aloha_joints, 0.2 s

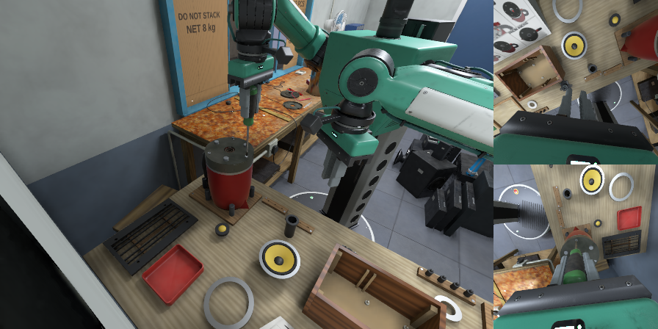R joints 126 6 -114 81 129 -79 131, 577 54 368, 0 0 -100, 92 39 0, 29. L joints 99 59 -84 116 -80 100 -134, 501 284 297, 0 0 -100, -22 -98 0, 15. Torso joints 605. Base. Camera 837 516 602, -39 -69 -61, -88 46 4
[1.724, 1.029, -1.471, 2.032, -1.398, 1.741, -2.342, 0.14, 2.198, 0.096, -1.987, 1.415, 2.251, -1.387, 2.284, 0.26, 0.605, 0.000, 0.000, 0.000]

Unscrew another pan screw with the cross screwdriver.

[1.724, 1.029, -1.471, 2.032, -1.398, 1.740, -2.342, 0.14, 2.194, 0.097, -1.989, 1.422, 2.247, -1.381, 2.292, 0.00, 0.605, 0.000, 0.000, 0.000]
